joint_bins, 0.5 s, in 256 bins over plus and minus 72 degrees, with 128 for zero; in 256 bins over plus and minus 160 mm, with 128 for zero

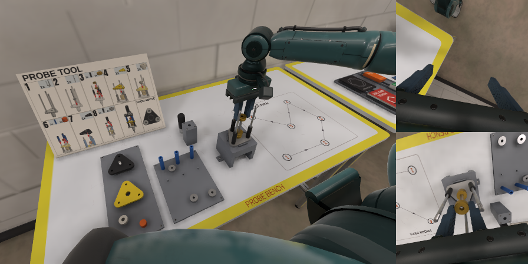R joints 104 68 -108 106 94 -84 38, 432 -345 991, 0 0 -100, 1 100 0, 27. L joints 88 96 -94 136 -94 85 -123, 278 360 967, 0 -1 -100, -29 96 -1, 110. Torso joints 428. Base. Head -26 46. Camera 102 -35 1357, 63 -30 -72, -43 -90 0

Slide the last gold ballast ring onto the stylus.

127 128 128 128 127 129 128 1 128 128 128 128 128 128 128 255 128 128 128 128 128 128
